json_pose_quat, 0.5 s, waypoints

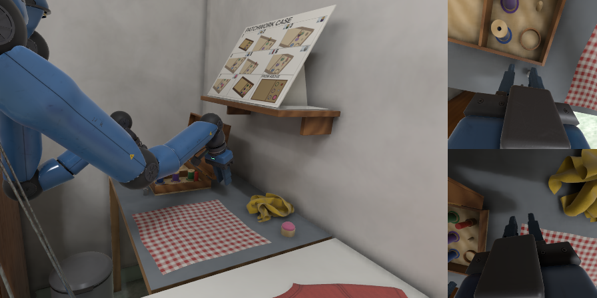R 646 124 78, 36 14 -92, 35 -94 0, 25. L 402 282 59, 37 3 -93, 7 -100 -1, 32. Base. Camera 185 -682 420, 47 85 -24, 88 -47 6
{"right": {"position": [0.646, 0.124, 0.078], "rotation": [0.035, -0.965, -0.174, -0.193], "gripper": 0.025}, "left": {"position": [0.402, 0.282, 0.059], "rotation": [0.011, -0.982, -0.032, -0.188], "gripper": 0.032}, "base": [0.000, 0.000, 0.000]}

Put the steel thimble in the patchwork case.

{"right": {"position": [0.668, 0.004, 0.074], "rotation": [0.028, -0.968, -0.176, -0.180]}, "left": {"position": [0.393, 0.255, 0.051], "rotation": [0.001, -0.985, -0.004, -0.173]}}
